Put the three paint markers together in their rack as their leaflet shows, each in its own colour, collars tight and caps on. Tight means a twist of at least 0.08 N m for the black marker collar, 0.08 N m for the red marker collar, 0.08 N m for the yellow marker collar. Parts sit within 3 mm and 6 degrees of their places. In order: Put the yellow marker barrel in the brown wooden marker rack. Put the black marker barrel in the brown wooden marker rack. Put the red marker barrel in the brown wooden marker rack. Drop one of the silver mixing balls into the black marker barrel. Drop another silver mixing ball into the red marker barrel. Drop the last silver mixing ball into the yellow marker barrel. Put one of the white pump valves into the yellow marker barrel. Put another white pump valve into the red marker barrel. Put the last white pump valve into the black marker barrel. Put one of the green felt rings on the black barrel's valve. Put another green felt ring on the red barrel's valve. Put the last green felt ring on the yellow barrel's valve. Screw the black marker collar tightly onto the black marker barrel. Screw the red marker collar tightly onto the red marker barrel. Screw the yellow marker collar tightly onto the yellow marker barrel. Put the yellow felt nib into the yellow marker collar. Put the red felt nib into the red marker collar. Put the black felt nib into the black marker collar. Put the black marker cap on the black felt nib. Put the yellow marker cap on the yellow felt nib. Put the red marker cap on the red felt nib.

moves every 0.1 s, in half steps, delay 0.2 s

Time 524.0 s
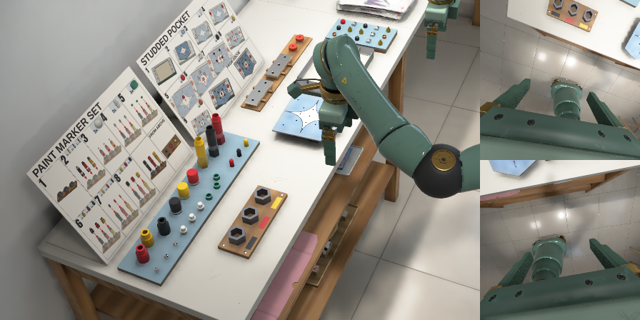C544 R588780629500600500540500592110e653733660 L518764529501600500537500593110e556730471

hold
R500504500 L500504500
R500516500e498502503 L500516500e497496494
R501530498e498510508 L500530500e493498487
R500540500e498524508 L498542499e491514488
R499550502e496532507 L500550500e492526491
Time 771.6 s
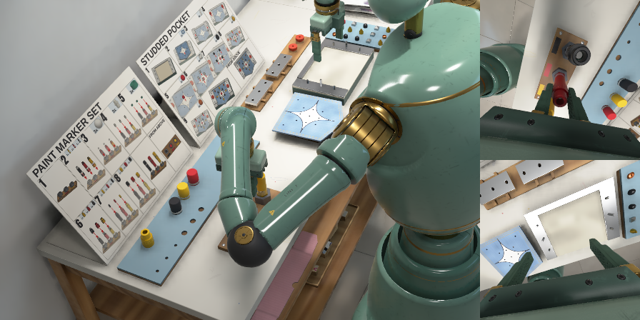C544 R524813678500600500558500582110e593758702 L464820551501600500406500533028e470783482

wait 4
L501500498500506500500
L501500498500512500500
L502500501500514500500
L502500501500514500500
L500500500500510500500
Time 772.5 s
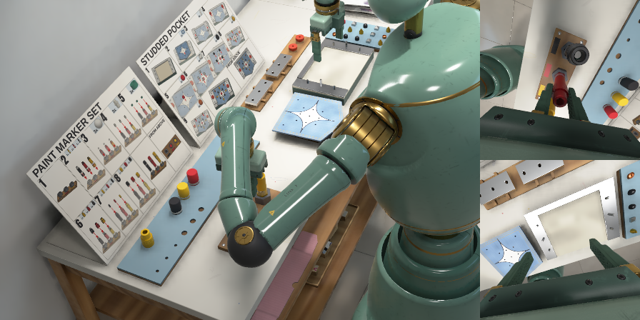C544 R524813678500600500558500582110e593758702 L464820551501600501407500538028e470783482

hold
hold
hold
hold
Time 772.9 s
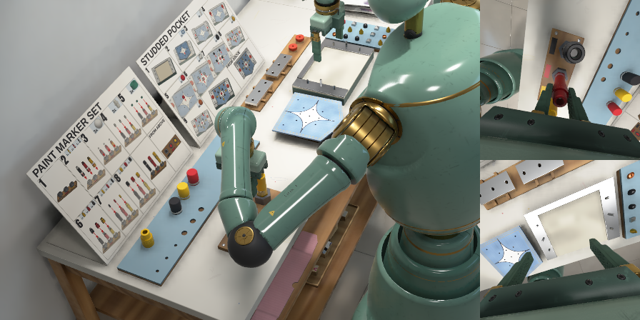C544 R524813678500600500558500582110e593758702 L464820551501600500410501543028e470783482

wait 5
L501500498500502500514
hold
hold
hold
L502498501
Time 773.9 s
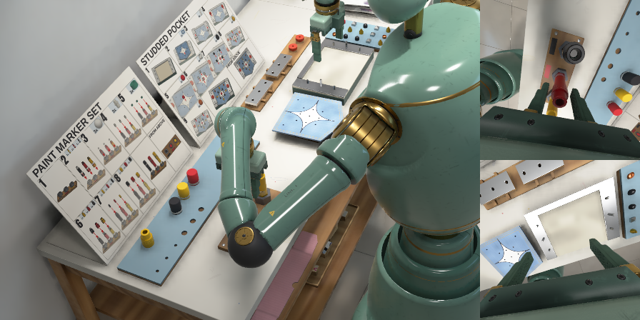C544 R524813678500600500558500582110e593758702 L464820551501600500410501543042e470783482

hold
hold
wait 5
L500492500500490500500
L500484500500480500500
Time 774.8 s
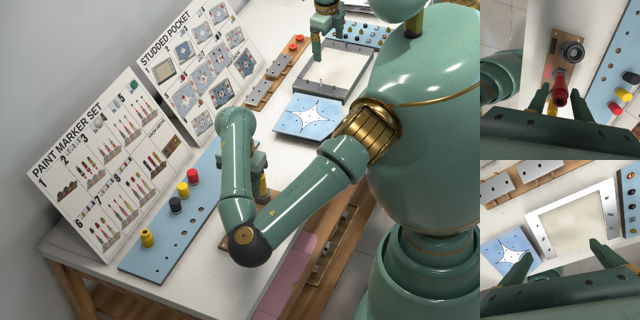C544 R524813678500600500558500582110e593758702 L464820551501600500410501543042e470783482

L501472498500468500500
L501462498500456500500
L498450499500440500500
L497442498500426500500
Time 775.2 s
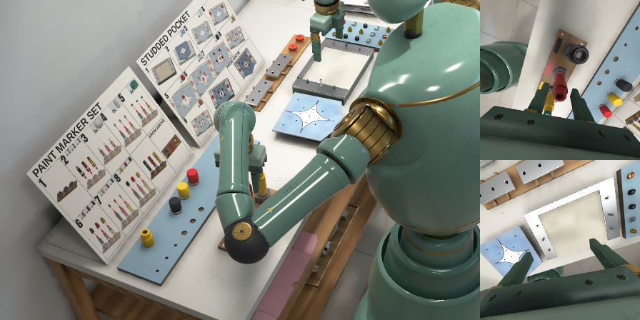C544 R524813678500600500558499582110e593758702 L464814551501600501402501520042e468778482

L486454497500418500500
L473474494500414500500
L461488492500412500500
L454496488500410500500
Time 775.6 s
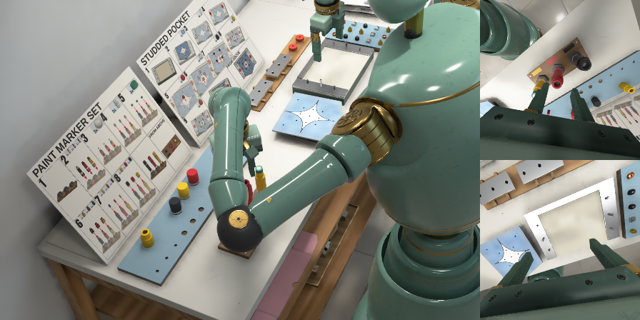C544 R524813678500600500558500582110e593758702 L461804551500600501408500461042e466769481

L454500488500410500500
L454500488500412500500
L453500490500412500500
L453500490499412502500
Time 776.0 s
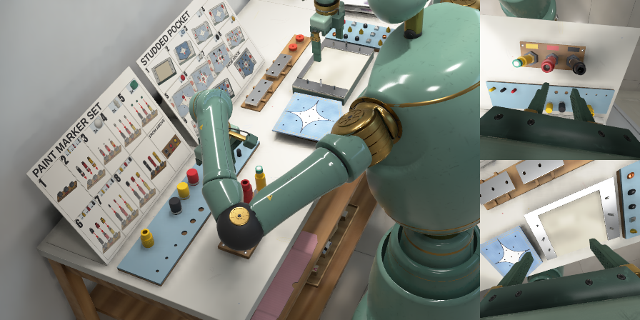C544 R524813678500600500558500582110e593758702 L451804548500600501454501411042e467767480

L455498491499412502500
L454498488499412502500
L454498488499412502500
L456498489501412503500
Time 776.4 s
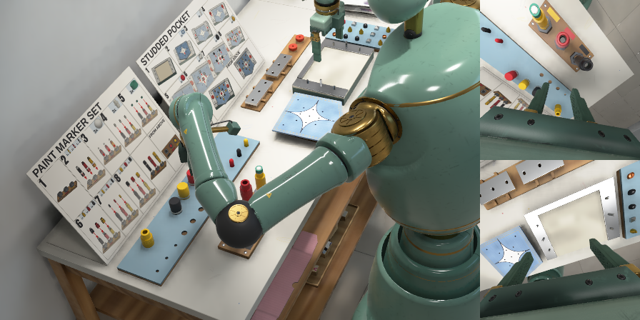C544 R524813678500600500558500582110e593758702 L440804546500600500521500402042e466765481

L456500489502412501500
L454500488500412500500
L453498490499412502500
L455498491499412502500
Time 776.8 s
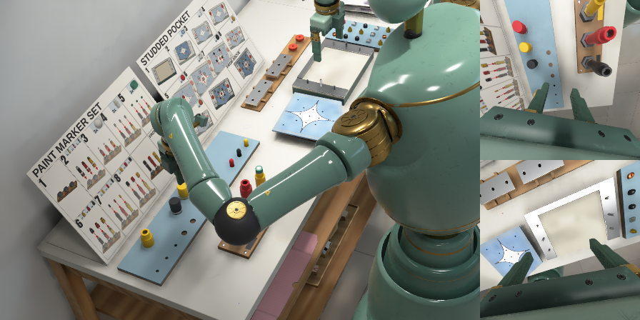C544 R524813678500600500558500582110e593758702 L430804544500600500578500438042e465765482

L456498489500412500500
L454498488500412500500
L453498490499410502500
L453500490499410502500
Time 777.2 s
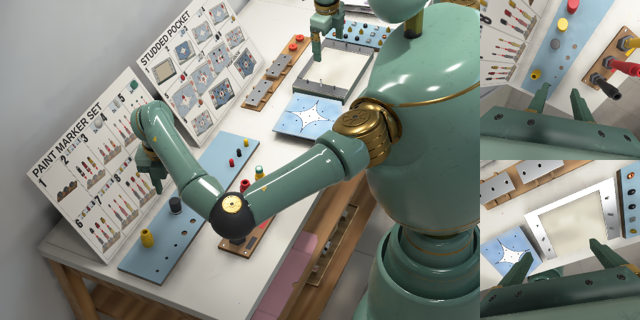C544 R524813678500600500558500582110e593758702 L419804542500600499600500501042e463764486

L456502489500412500500
L456504489501412503500
L458510490499412502500
L464518491500412500500
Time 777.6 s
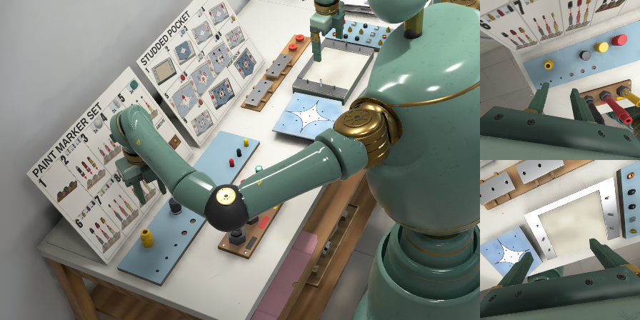C544 R524813678500600500558499582110e593758702 L409805539500600499577500564042e460763490

L470532492499412502500
L478548494499412502500
L489562496501420503500
L497572498501430503500
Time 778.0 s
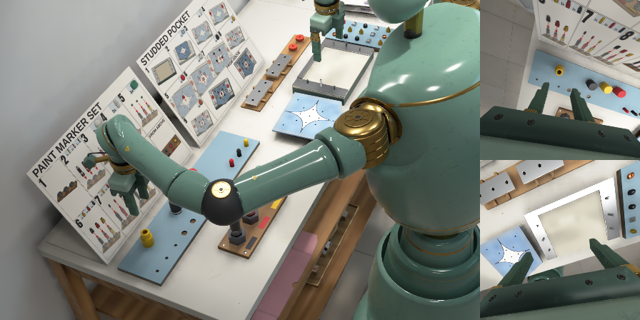C544 R524813678500600500558500582110e593758702 L401812538501600499519501598042e458764494

L501566498500446500500
L503552499500462500500
L502536501502480501500
L500522500
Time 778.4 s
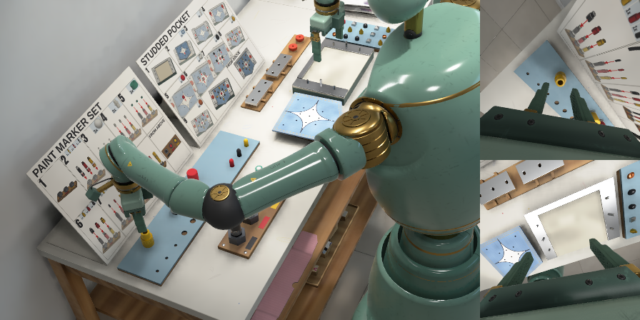C544 R524813678500600500558500582110e593758702 L401826537501600499476501597042e459768494

L501510498
L501502498499500502500
hold
L502498501500500500500
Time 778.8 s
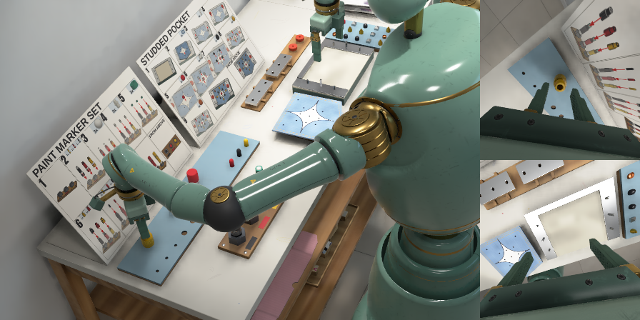C544 R524813678500600500558500582110e593758702 L401829537501600500473501596042e459769494

hold
hold
L501498498
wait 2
L500504500
L500512500
L500524500
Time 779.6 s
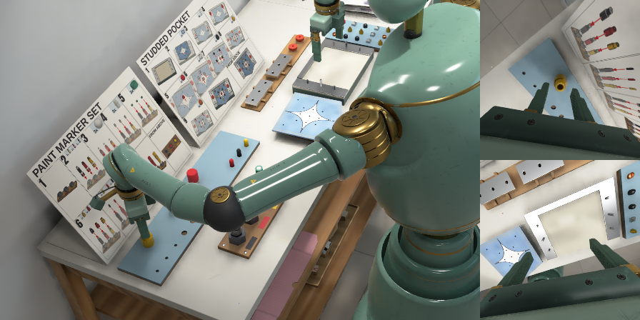C544 R524813678500600500558500582110e593758702 L401829537501600500473501596042e459769494

L501532498
L503536499
L502534501
L500526500
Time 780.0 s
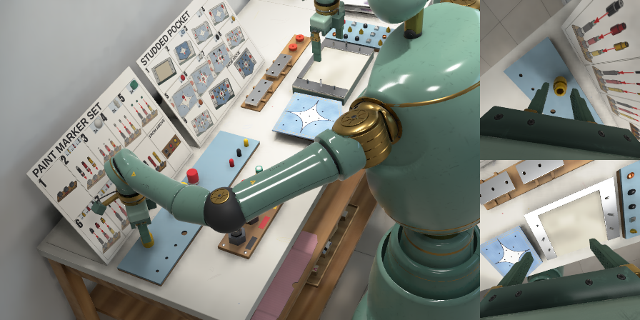C544 R524813678500600500558500582110e593758702 L401835537501600500473501596042e459772495

L500516500
L500506500
hold
hold
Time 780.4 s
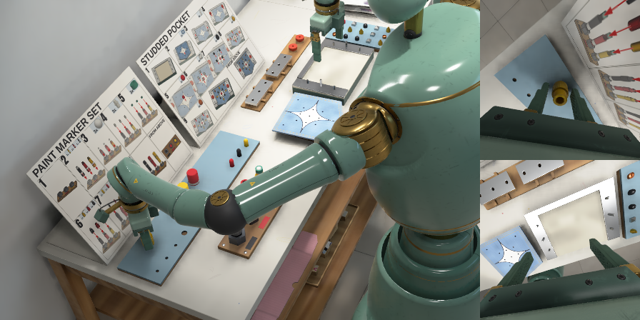C544 R524813678500600500558500582110e593758702 L401840537501600500473501596042e459773496

L501500498500500500495
hold
L502498501500500500495
L502498501
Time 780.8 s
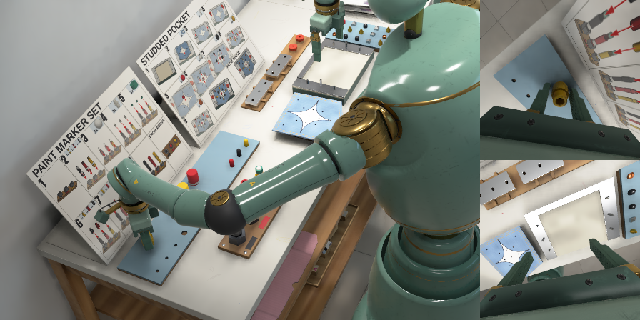C544 R524813678500600500558500582110e593758702 L401841537501600499473501596037e459774496

L500498500500500500495
hold
L501498498500500500495
hold
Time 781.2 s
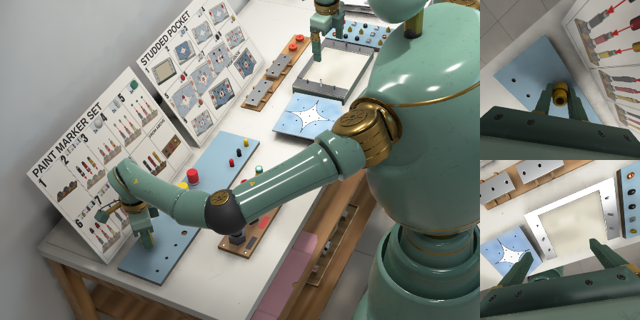C544 R524813678500600500558500582110e593758702 L401840537501600499473501596028e459773496

L502500501500500500495
L502500501
hold
hold
L501492498
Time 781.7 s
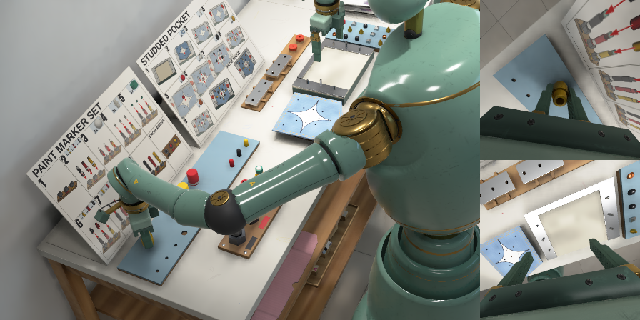C544 R524813678500600500558500582110e593758702 L401840537501600499473501596028e459773496

L501482498
L500468500
L500456500
L500440500
L502428501
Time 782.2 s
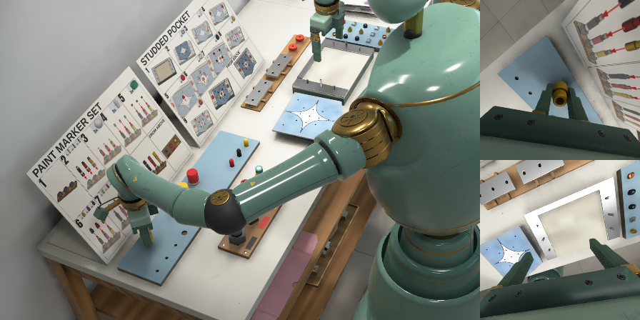C544 R524813678500600500558500582110e593758702 L401836537501600499473501596028e459771495

L503418499
L504414500
L515418506
L532422513
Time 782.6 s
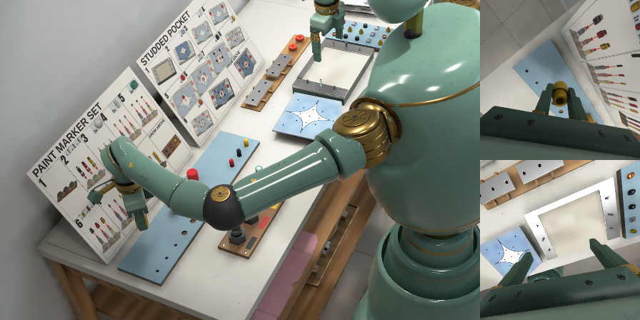C544 R524813678500600500558500582110e593758702 L401819537501600500473500596028e459765493

L553442521
L567464528
L576482532
L583494533
